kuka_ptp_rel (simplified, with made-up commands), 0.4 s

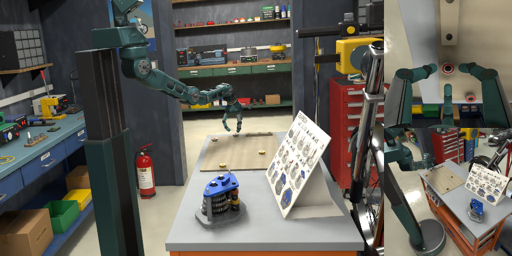R joints -64 53 42 7 -56 169, 340 569 56, 0 -1 -100, -28 -96 1, 51, tips 0 -34 152, 29 17 153, -29 17 152. Torso joints 725. Base. Camera 972 -1595 633, -37 90 -24, 93 36 -9

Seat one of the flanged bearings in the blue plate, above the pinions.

PTP_REL {A1 0.11, A2 -0.17, A3 -0.91, A4 0.87, A5 1.32, A6 -1.60}
GRIP(51.3)
